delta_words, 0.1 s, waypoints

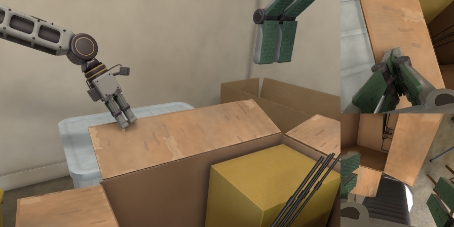R 149 49 237, 0 100 0, 46 0 -89, 112. L -123 293 680, 50 86 -6, 44 -31 -84, 0. Camera 881, 1 37 93, 100 -2 0

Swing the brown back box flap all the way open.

R right 0 tipaway 0 L down 3 away 1 tipaway 0
